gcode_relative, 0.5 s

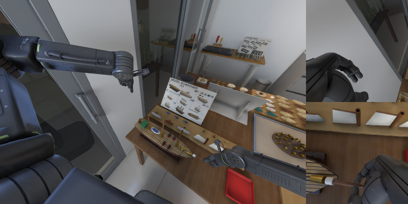R 409 -172 863, -33 68 -65, 54 -43 -72, 0, tips 15 30 91, 16 47 91, 6 36 56, -8 35 50, -18 34 46. L 490 287 1202, 8 -1 -100, -74 -67 -5, 26, tips 12 -21 104, 19 -59 106, 6 -59 105, -8 -34 55, -18 -33 50. Base. Camera 131 29 1516, 67 26 -69, 35 -94 0

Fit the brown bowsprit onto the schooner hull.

T1 G91 G1 X0.0 Y0.0 Z0.0 A0.0 B0.0 C0.0 S3.5
T1 M100 (thumb) -0.5 -4.8 1.0
T1 M100 (index) -0.2 5.9 1.7
